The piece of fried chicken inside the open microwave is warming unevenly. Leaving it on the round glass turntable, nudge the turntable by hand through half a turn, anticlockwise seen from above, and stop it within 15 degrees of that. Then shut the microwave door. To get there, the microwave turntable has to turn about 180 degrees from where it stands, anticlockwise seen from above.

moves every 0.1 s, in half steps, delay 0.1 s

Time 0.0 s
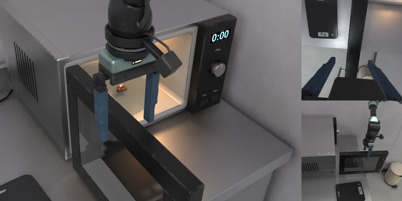C536 R497609374496600493581507559080e566528400

hold
R493480517506500505500
R480448546514498511500
R477438570519498515500
R481452583525496520473
R490470586528496523500e552484491
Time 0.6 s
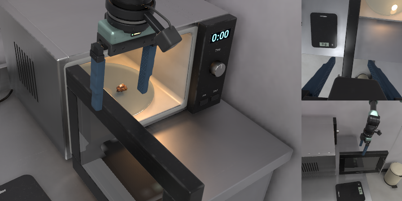C536 R493599385487599504579508560074e568521401

R501482585528496523461
R508494583527496521500
R512508582527498521461
R513520579526498524500
R515530579528496523500
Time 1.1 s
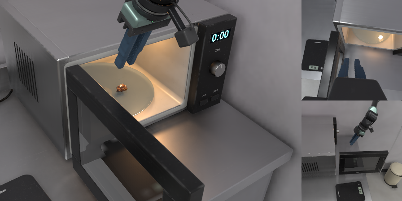C536 R494598409466590528576508565006e583520397

R519542578528496523500e556558458
R522554575527498521500
R522554558522498518500e543586441
R515546537514498512500e536614418
R512538526511498509500e522640393
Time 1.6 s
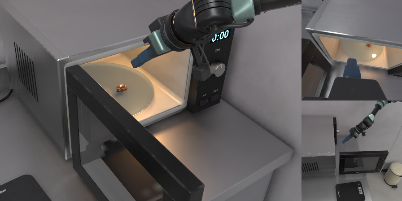C536 R499611428450573546572506569000e598536385

R511534524511498509500e503632386
R511530522511500507500e489594409
R506518513e490546453
hold
R501500502500500500500
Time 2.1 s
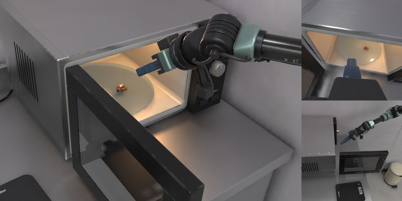C536 R501618433445567551571505570000e599564361

hold
R499502498
R499512498e499512498
R500528500e499530498
R500542500e500540500
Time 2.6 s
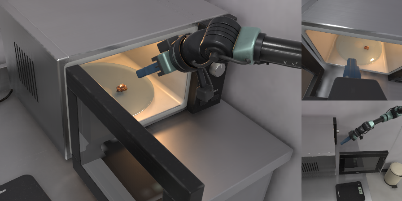C536 R501620433445567551571505570000e599565361

R500548500e499544498
R500548500e499544498
R500542500e500542500
R500528500e503536503
R500512500
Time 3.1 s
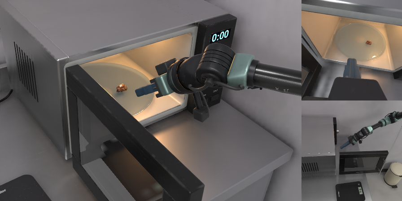C536 R501633433445567551571505570000e598577361

hold
hold
hold
R500500500
R493504506500496500500
R467524529500484500500
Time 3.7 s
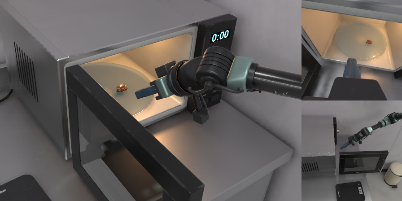C536 R501633433445567551571505570000e599579361

R443544553500476500500
R432552560500474500500
R431554556500478500500
R433558554500484500500
R435564549500490500500
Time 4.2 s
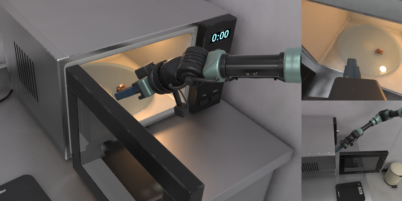C536 R487645446437567539557506582000e585571381

R439568541
R445568533500498500500
R462548520500498500500
R480522508502498499500
R497516497
